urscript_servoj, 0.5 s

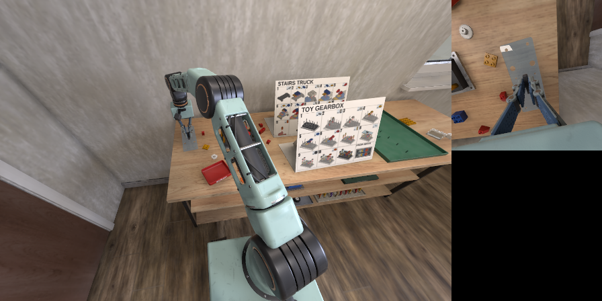R joints -16 55 11 56 -10 70 19, 636 242 55, 0 1 -100, -12 99 0, 11. Torso joints 227. Base. Head -8 48. Camera -2 124 602, 66 -9 -74, -14 -99 0
servoj([-0.2848, 0.9514, 0.1988, 0.9827, -0.1679, 1.2182, 0.3381])
rq_move(235)
set_torso([0.227])
set_base([0.000, 0.000, 0.0000])
set_head([-0.1385, 0.8364])

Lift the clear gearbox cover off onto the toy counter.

servoj([-0.2908, 0.9717, 0.1957, 0.9604, -0.1698, 1.2318, 0.3395])
rq_move(255)
set_head([-0.1357, 0.8341])
